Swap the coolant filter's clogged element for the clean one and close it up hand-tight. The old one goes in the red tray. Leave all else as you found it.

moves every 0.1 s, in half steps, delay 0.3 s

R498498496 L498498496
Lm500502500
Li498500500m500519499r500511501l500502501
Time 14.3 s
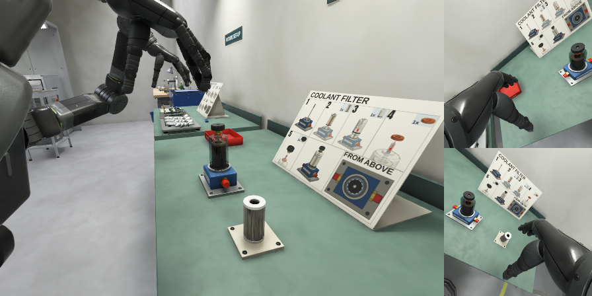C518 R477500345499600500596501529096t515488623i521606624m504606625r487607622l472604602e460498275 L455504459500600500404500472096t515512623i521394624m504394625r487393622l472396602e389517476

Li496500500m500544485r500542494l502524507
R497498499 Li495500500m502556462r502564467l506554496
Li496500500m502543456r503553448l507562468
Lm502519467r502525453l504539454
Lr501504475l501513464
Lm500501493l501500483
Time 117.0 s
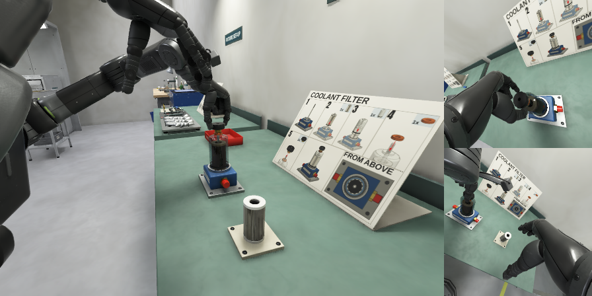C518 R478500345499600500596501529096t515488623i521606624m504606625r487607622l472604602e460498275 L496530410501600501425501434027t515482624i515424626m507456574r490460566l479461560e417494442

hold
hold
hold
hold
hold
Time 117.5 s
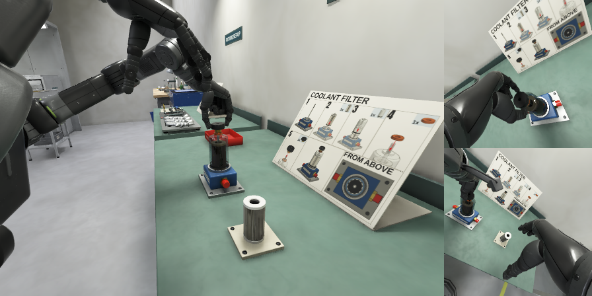C518 R478500345499600500596501529096t515488623i521606624m504606625r487607622l472604602e460498275 L497530410501600501412501452027t515482624i515424626m507456574r490460566l479461560e414496449

Lt500497500i500504500
L497496499t500495500i500506500
Li500506500
Lt501500500i500502499
Lt501496499i501506498r500500499l500500499
L497498499t501491499i501511498m500500497r500500497l501500497
Lt501488498i501513498
Lm500500497r500500497
Lm500500497r500500497l501499497
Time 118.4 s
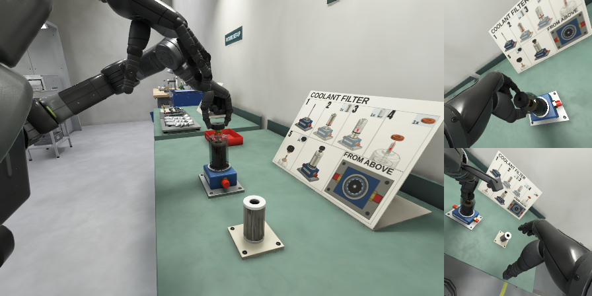C518 R478500345499600500596501529096t515488623i521606624m504606625r487607622l472604602e460498275 L497530410501600500412501452024t515481624i515427625m507456574r490460566l478461560e414496449

Lm500500497r500500497
Lm500500497r500500497
Li502513497m500500497r500500497l500500498
hold
Lm500500497r500499497l500500498
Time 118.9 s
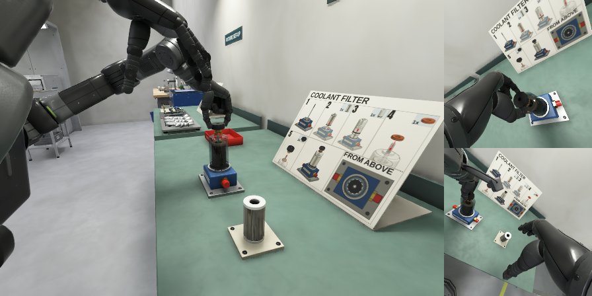C518 R477500345499600500596501529096t515488623i521606624m504606625r487607622l472604602e460498275 L497530410501600500412501452022t515479624i515428626m507456568r490460561l479460555e414496449

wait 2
L497498499500494500500m500499498r499499499l500499499
L497498499500472500500
L497498499500448500500
L497498499500436500500r500498499l500499499
L497496499500432500500
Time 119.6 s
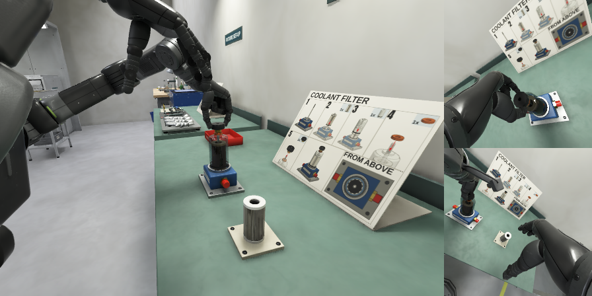C518 R477500345499600500596501529096t515488623i521606624m504606625r487607622l472604602e460498275 L497530410501600500414501449022t515479624i515428625m507456564r490459557l479460552e414496448

L497496499500432500500
L496498497500434500500
L497498499500438500500
L497498499501442502500
L497498499501444502500
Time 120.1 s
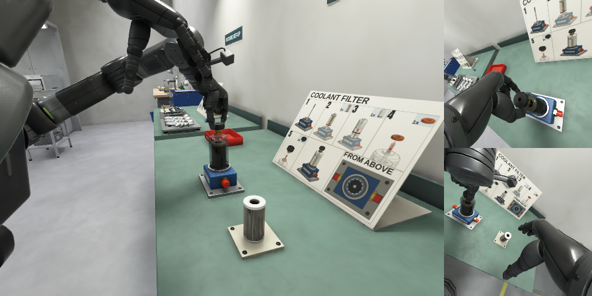C518 R478500345499600500596501529096t515488623i521606624m504606625r487607622l472604602e460498275 L496530410501600500453500412022t514479624i516429625m507455563r490457556l478458551e421494437

L497498499502456499500
L497498499502476499500
L497496499500492500500
hold
hold
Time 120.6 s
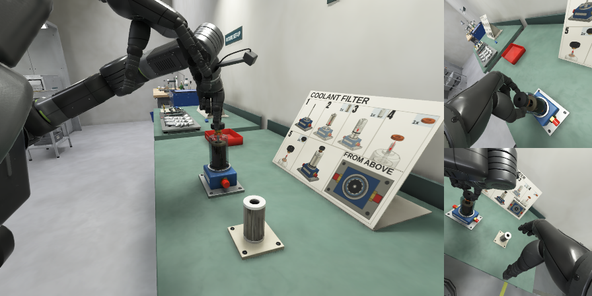C518 R478500345499600500596501529096t515488623i521606624m504606625r487607622l472604602e460498275 L496530410500600501496501400022t514479624i515428625m507455563r490457556l478458551e427496423

hold
Lt504489498
hold
L496494500e497490495
Le495486494
hold
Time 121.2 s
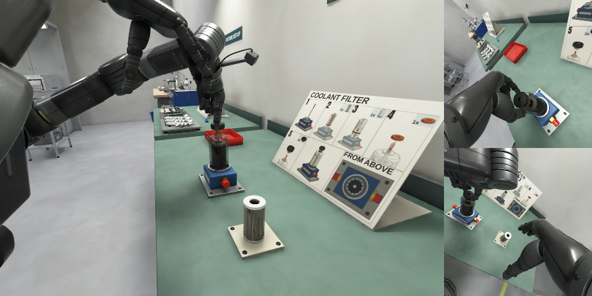C518 R477500345499600500596501529096t515488623i521606624m504606625r487607622l472604602e460498275 L496530410500600501498501400022t514479624i515428625m507455563r490457556l478458551e427495421

L497498499
hold
hold
hold
Lt501489498
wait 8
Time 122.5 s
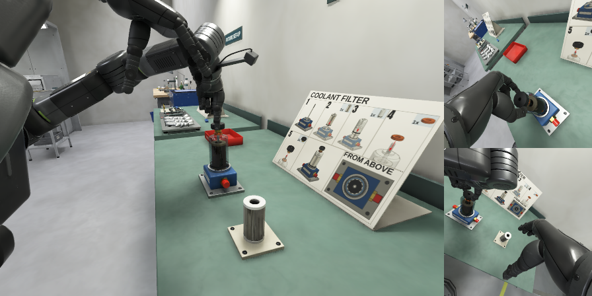C518 R477500345499600500596501529096t515488623i521606624m504606625r487607622l472604602e460498275 L496530410500600501498501400022t515479624i515428625m507455563r490457556l478458551e426493421

L498498501
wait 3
Lt500494499i500506499
Lt501500500i500500501
Lt500501500i500499500
Lt500502500i500499500
Lt500502500i500498499
Lt500502500
hold
Li500499500m500501504r500501502l500501501
Lm500500506r500502506l501502505
Lm500500506r500501505l500501504
Lm500500506r500501503l500501503
Lm500501505r500500502l500500502
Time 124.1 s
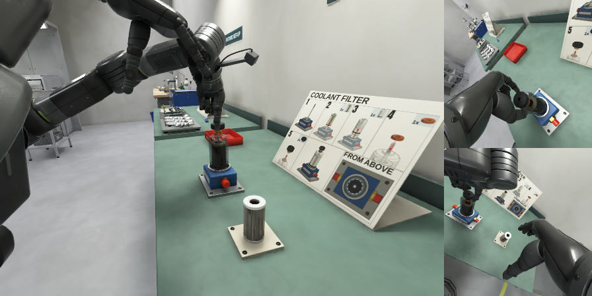C518 R478500345499600500596501529096t515488623i521606624m504606625r487607622l472604602e460498275 L496530410500600501498501400027t515482624i515425625m507456565r490458557l478459551e426493421

Lm500501504r500500502
Lr500500502
Lt500497500i500502500m499500501r500501504l501501504
Lt500495500i500505500
hold
Lt500501500i500505500
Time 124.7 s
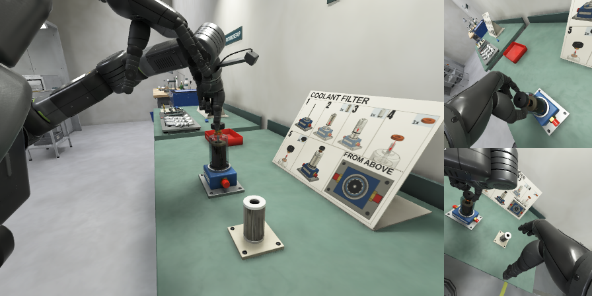C518 R478500345499600500596501529096t515488623i521606624m504606625r487607622l472604602e460498275 L496530410500600501498501400027t515482624i515424625m507457573r490459563l478460556e426493421

Lt500497500i500503500
Lt501492499i501507499m500500498r500500498l500499498
Lt501487498i501511498m501500497r500500497l501500497
hold
Lt501487497i501512497m500500497r500500497l501500497
Lm500500497r500500497
Lm500500497l500500497
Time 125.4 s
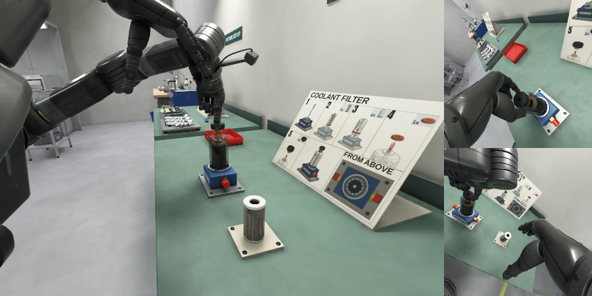C518 R478500345499600500596501529096t515488623i521606624m504606625r487607622l472604602e460498275 L496530410500600501498501400022t515479624i515428625m506457571r490460564l479461558e426493421

Lm500500497r500500497l500500498
hold
Lm500500497r500499497l500499498
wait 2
Lm500499498r499499498l500499499
hold
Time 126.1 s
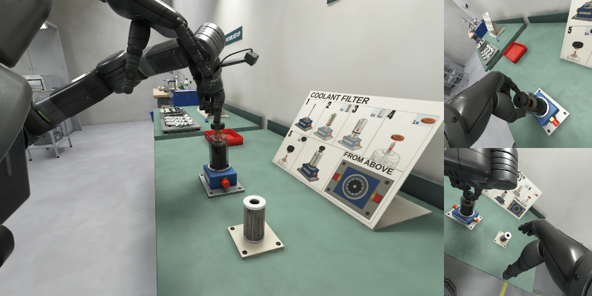C518 R478500345499600500596501529096t515488623i521606624m504606625r487607622l472604602e460498275 L496530410500600501498501400021t515479624i515428625m506457566r491460559l479460553e426493421

hold
Lt501494499i501506499
Lt500499500i500501500m500501501r501500501l500501501
Lt500501500i500499500
Lt500502500i500498500
Lt500502500i500498500
Lt500503500i500497500
Lt500504500i500497500
Li500497500m500500504r500501502l501500502
Lm500500506r499501504l501501504
Lm500500506l500501503
Li500499500m500500506
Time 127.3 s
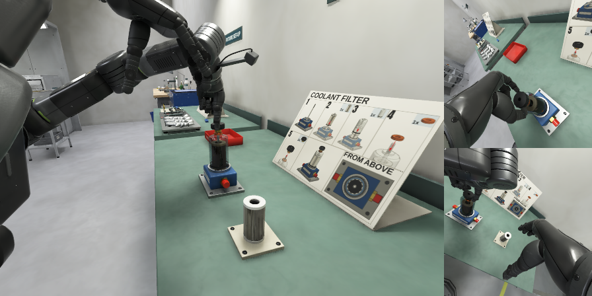C518 R478500345499600500596501529096t515488623i521606624m504606625r487607622l472604602e460498275 L496530410500600501498501400028t515483624i515424625m506457564r491459558l478460553e426493421

Lr500500502l500500502
Lm500500503r500500502
Lr500500502
Lr500500502l500500502
Lr500500502
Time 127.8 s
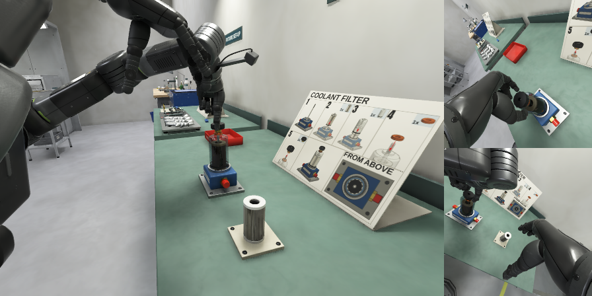C518 R478500345499600500596501529096t515488623i521606624m504606625r487607622l472604602e460498275 L496530410500600501498501400031t514485624i515422625m506457573r490460562l478461556e426493421

L496498502500504500500r500500502
L496498502500522500500
L496498502500540500500r500500501
L496498502500550500500
L498498501498556501500
L498496501498562501500
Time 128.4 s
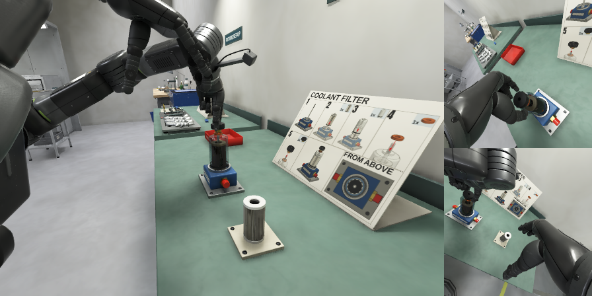C518 R478500345499600500596501529096t515488623i521606624m504606625r487607622l472604602e460498275 L496530410500600501488501401031t514485624i515422625m506457574r490460565l478461559e426493422

L496498502500566500500
L496498502499566498500
L498498501497566499500
L498496501498566501500
L498498501500566500500
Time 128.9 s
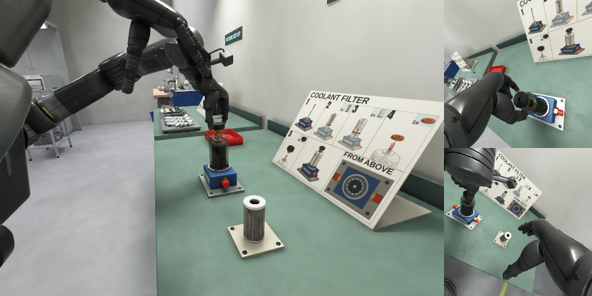C518 R478500345499600500596501529096t515488623i521606624m504606625r487607622l472604602e460498275 L496530410500600501441501420031t515485624i515422625m506457574r490460566l478461559e420492436

L497498499500566500500
L497498499500566500500
L497498499498566501500
L496498502498568501500
L496498502498568501500
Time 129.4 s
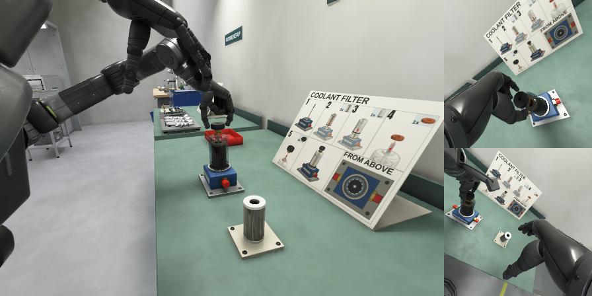C518 R478500345499600500596501529096t515488623i521606624m504606625r487607622l472604602e460498275 L497530410500600501406500465031t515485624i515422625m506457574r490460566l478461559e413497450

L498498501500566500500
L500498500500566500500
L498498501500566500500
L498498501499556498500
L497498499499534498500
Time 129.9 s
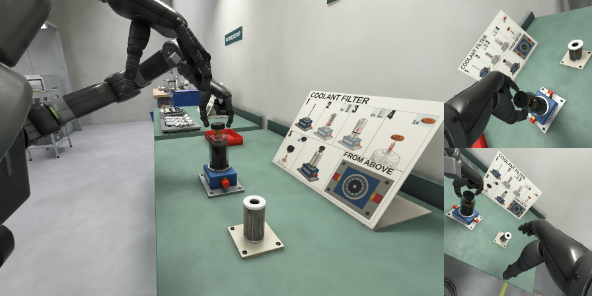C518 R477500345499600500596501529096t515488623i521606624m504606625r487607622l472604602e460498275 L497530410499600501403499522031t515485624i515422625m506457574r490460566l478461559e411505457

hold
hold
hold
hold
hold
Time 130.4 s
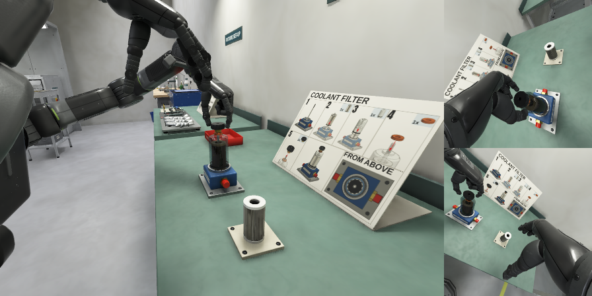C518 R477500345499600500596501529096t515488623i521606624m504606625r487607622l472604602e460498275 L497530410500600500415500552031t515485624i515422625m506457574r490460566l478461559e412510458

hold
L499498498t500495500i500504500
Li500505500
hold
Lt500496500i500505500
Lt500496500i500505500
Lt500501500
Lt501497499
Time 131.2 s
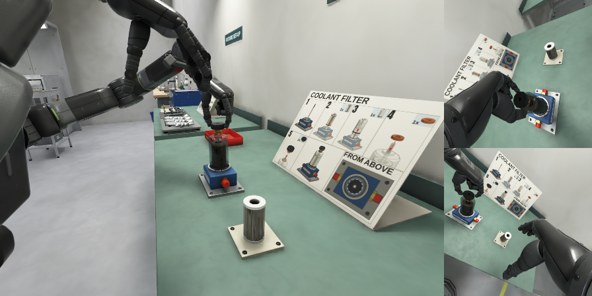C518 R477500345499600500596501529096t515488623i521606624m504606625r487607622l472604602e460498275 L497530410500600501414500552024t515481624i515426625m506457574r490460566l478461559e413510457

Lt501493499i501507499m500500498r500500498l501500498
Lt501488498i501511498m500500497r500500497
L496498500m500500497l501499497
Lt501487498i501512497m500500497r500500497
Lm500500497r500500497l501499498
Lm500500497l500500498
Lm500500497r500500497l500500498
hold
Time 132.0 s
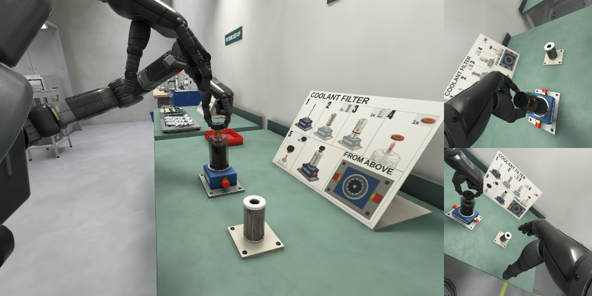C518 R478500345499600500596501529096t515488623i521606624m504606625r487607622l472604602e460498275 L497530409500600501415500552022t514479624i515428625m507457570r490460562l479460556e412510458

Lm500500497r500499497l500499498
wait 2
L497498499500496500500m500499498r500499498l500499498
L497498499500484500500
L497498499500472500500
L498496501500466500500m500499499r499498499
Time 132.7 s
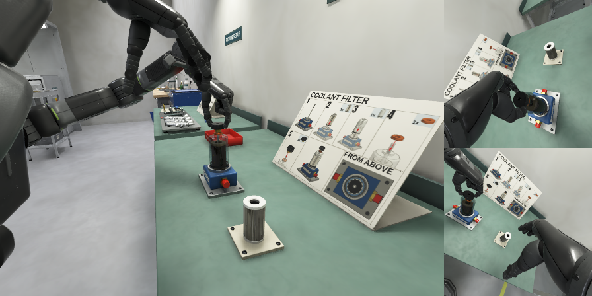C518 R477500345499600500596501529096t515488623i521606624m504606625r487607622l472604602e460498275 L497530409500600501414500552021t514479624i515428625m507457565r490459558l478459553e412510458

L498496501500466500500
L497498499502468499500
L497498499502466499500
L497498499500466500500
L498498501500466500500
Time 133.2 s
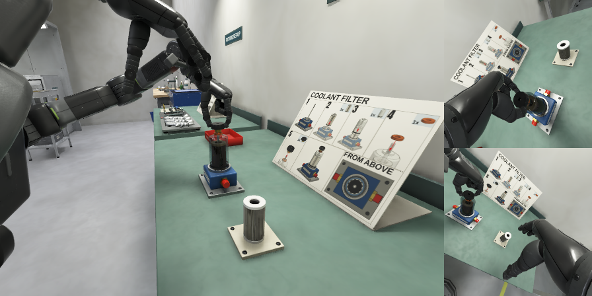C518 R477500345499600500596501529096t515488623i521606624m504606625r487607622l472604602e460498275 L497530410499600500405499530022t514479624i515428625m507455563r490457556l478458551e411508458

L497498499500468500500
L497498499502466499500
L497496499500466500500
L497498499500466500500
L497498499500468500500
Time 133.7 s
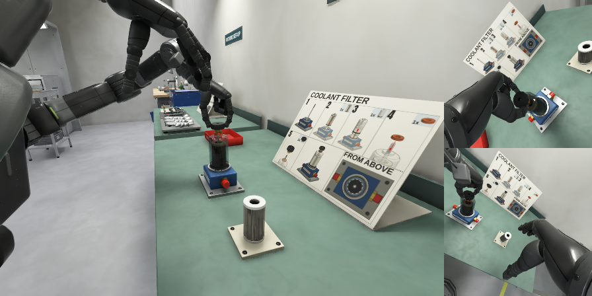C518 R477500345499600500596501529096t515488623i521606624m504606625r487607622l472604602e460498275 L497530410499600500400499501022t514479624i515428625m507455563r490457556l478458551e412505456

L497498499502468499500
L497498499502466499500
L498498501502466499500
L498498501500466500500
L497498499500472500500
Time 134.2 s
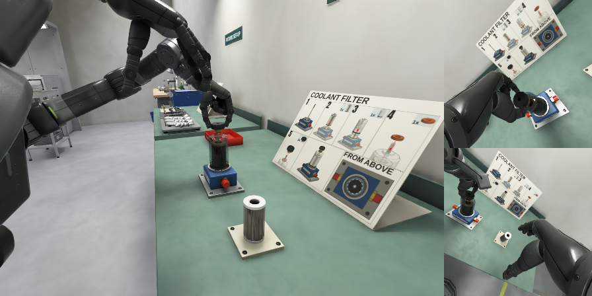C518 R477500345499600500596501529096t515488623i521606624m504606625r487607622l472604602e460498275 L497530410500600501404500473022t514479624i515428625m507455563r490457556l478458551e413502453

L497498499500484500500
L497498499500494500500
hold
hold
L498498501500490500500
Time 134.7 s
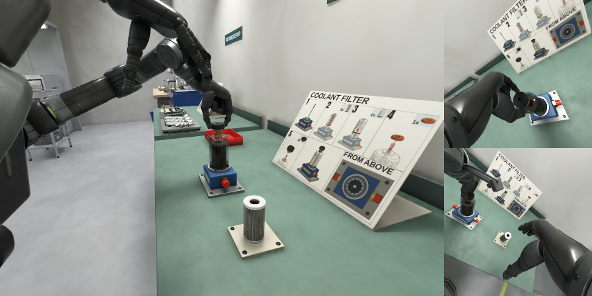C518 R478500345499600500596501529096t515488623i521606624m504606625r487607622l472604602e460498275 L497530410500600501412500452022t514479624i515428625m507455563r490457556l478458551e416500449

L498498501502466499500
L497496499502446499500
L497496499501436497500
L497498499499436498500
L497498499500436500500
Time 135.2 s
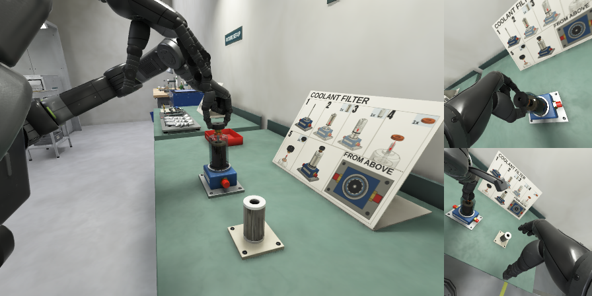C518 R477500345499600500596501529096t515488623i521606624m504606625r487607622l472604602e460498275 L496530410500600501420500440022t514479624i515428625m507455563r490457556l478458551e417499447

L497498499500438500500
L497498499502444499500t503488498
L497498499502452499500
L497498499500456500500
L497498499500458500500
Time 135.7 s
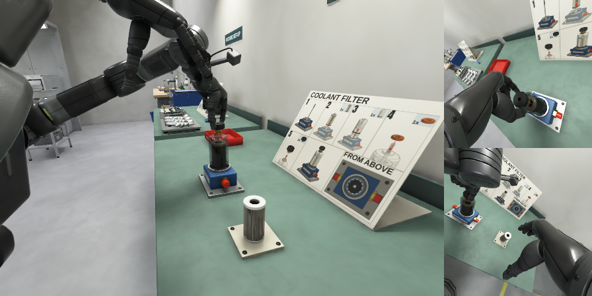C518 R478500345499600500596501529096t515488623i521606624m504606625r487607622l472604602e460498275 L496530410500600500463500407022t514479624i515428625m507455563r490457556l478458551e424498434

L498496501500466500500
L498496501502482499500
hold
L498498501
L498498501500500500500
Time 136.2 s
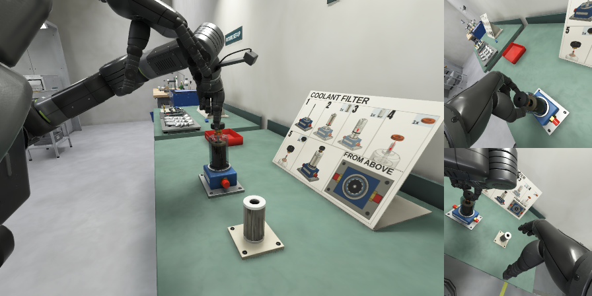C518 R477500345499600500596501529096t515488623i521606624m504606625r487607622l472604602e460498275 L496530410500600500497500400022t514479624i515428625m507455563r490457556l478458551e427496422

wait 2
L498496501
hold
L498494501e496490493
Le496490493
L498492501
L498498501
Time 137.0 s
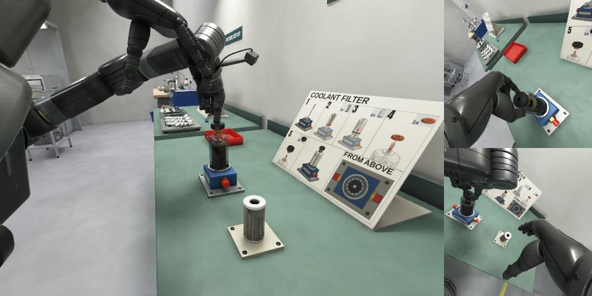C518 R478500345499600500596501529096t515488623i521606624m504606625r487607622l472604602e460498275 L496530410500600501497501400022t514479624i514428625m507455563r490457556l478458551e427495421

hold
hold
hold
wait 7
L496498502
hold
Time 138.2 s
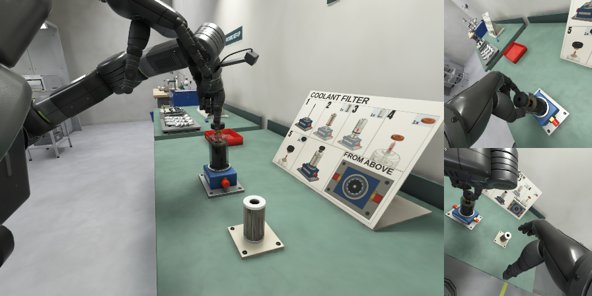C518 R477500345499600500596501529096t515488623i521606624m504606625r487607622l472604602e460498275 L496530410500600501497501400022t514479624i514428625m507455563r490457556l478458551e426494421

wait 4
Lt501494499i501506499
Lt499500500i500501500
Lt500501500i500499500
Lt500502500i500498500
Li500498500
Lt501502500i500497500
Lt501504500i500496500m500501504r500502504l500501503
Lm500501506r500501503
Lm500500507r500502507l501502506
Lm500500506r500500504l500501503
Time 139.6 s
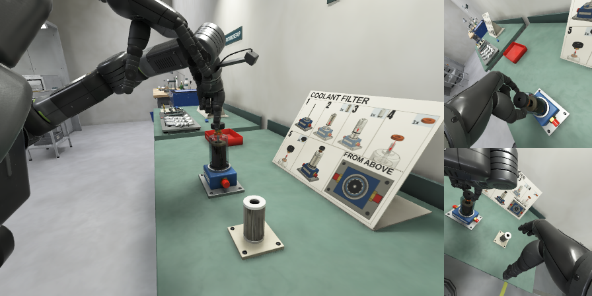C518 R478500345499600500596501529096t515488623i521606624m504606625r487607622l472604602e460498275 L496530410500600501498501400027t514482624i514425625m507455563r490457556l478458551e426494421

Lm500500505r500500504l500500503
Lm500501504r500500502l500500502
Lr500500502
Lr500500502
Lr500500502l501500501
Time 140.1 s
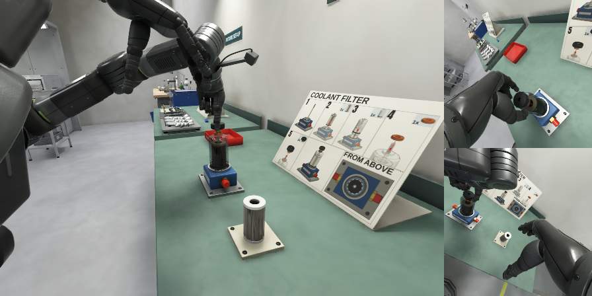C518 R478500345499600500596501529096t515488623i521606624m504606625r487607622l472604602e460498275 L496530410500600501497501400031t515485624i514422625m507456572r490459563l478460557e426494421

hold
L496498502500504500500r500501501
L496498502500522500500l500501501
L498498501500540500500
L496498502500550500500
L496498502498556501500
L496498502498560501500
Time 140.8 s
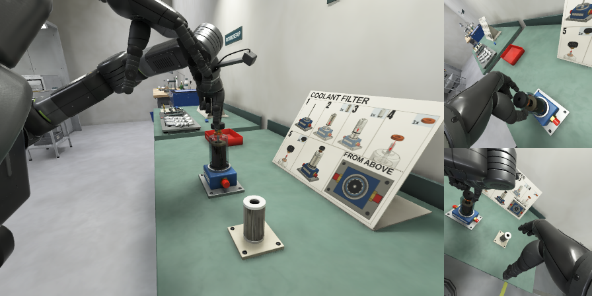C518 R478500345499600500596501529096t515488623i521606624m504606625r487607622l472604602e460498275 L496530410500600501488501401031t515485624i514422625m507457574r490460566l478461559e426493423

L496496502500564500500
L496498502500566500500
L498498501497568499500
L498498501498566501500
L498498501500556500500
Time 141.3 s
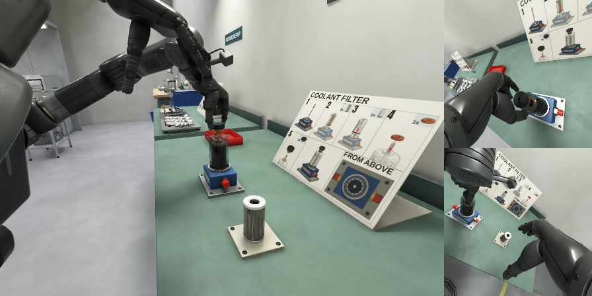C518 R478500345499600500596501529096t515488623i521606624m504606625r487607622l472604602e460498275 L496530410500600501441501419031t515485624i514422625m507457574r490460566l478461560e420493436

L497496499500534500500
L497498499
hold
hold
hold
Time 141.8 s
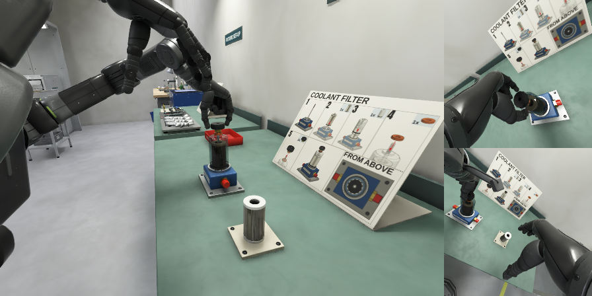C518 R477500345499600500596501529096t515488623i521606624m504606625r487607622l472604602e460498275 L496530410499600501412500452031t515485624i514422625m507457574r490460566l478461560e415496448

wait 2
Lt500495500i500504500
Li500505500
Lt500495500i501505500
Lt500496500i501505500
Lt500496500i501500500
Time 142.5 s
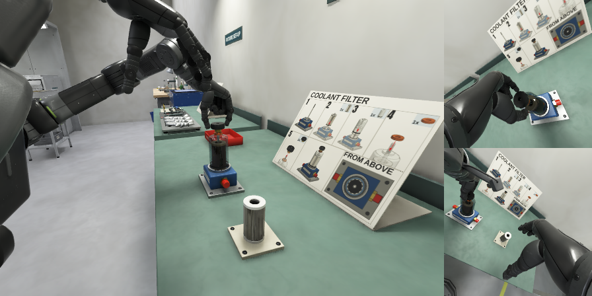C518 R477500345499600500596501529096t515488623i521606624m504606625r487607622l472604602e460498275 L496530410499600501412500452028t515483624i514424625m507457574r490460566l478461560e414497448

Lt500500499i500501500
Lt500496499i500505499r500500499l501500499
Lt501492498i501510498m500500497r500500497l501499498
Lt501489499i501512498l501499497
Lm500500497r500500497
Lt501489498m500500497r500500497l501500498
Lm500500497l500500498
Lm500500497r500500497l500500498
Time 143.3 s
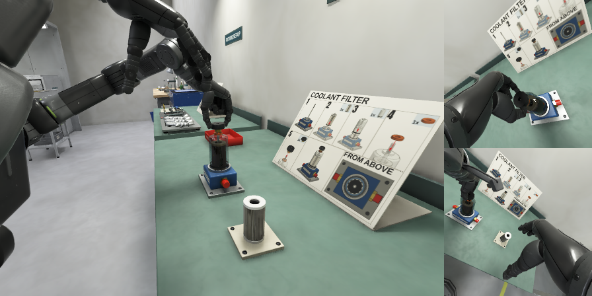C518 R478500345499600500596501529096t515488623i521606624m504606625r487607622l472604602e460498275 L496530410499600501412500452022t515479624i515428625m507457571r490460563l479460557e414497448

Lt501490498m500500497l500500498
Lm500500497r500499497l500499498
hold
Lm500500497r500499497l500499498
hold
hold
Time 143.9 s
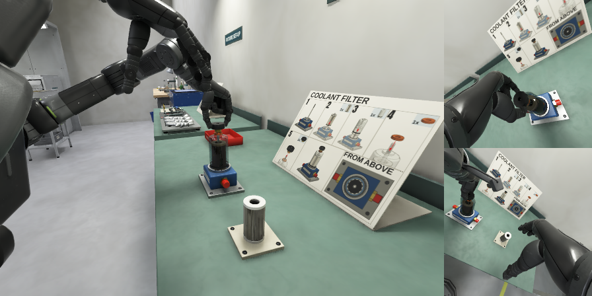C518 R477500345499600500596501529096t515488623i521606624m504606625r487607622l472604602e460498275 L496530410499600501412500452022t515479624i515428625m507457566r490460559l479460554e414497448

L497498499499490498500m500499499r500499499l500499499
L497498499499466498500
L499498498500446500500
L499498498500436500500
L499498498502434499500
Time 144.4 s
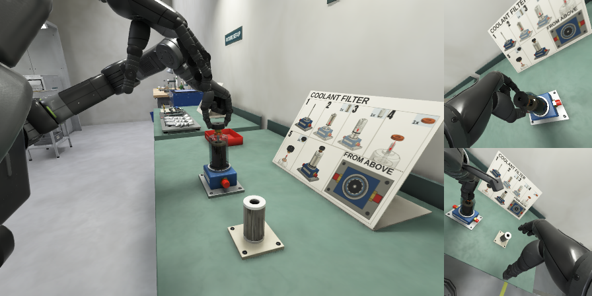C518 R477500345499600500596501529096t515488623i521606624m504606625r487607622l472604602e460498275 L496530410500600500413500450022t515479624i515428625m507456563r490459557l478459552e415497448

L497496499502432499500
L497496499500432500500
L497498499500440500500
L497498499500444500500
L497498499500446500500
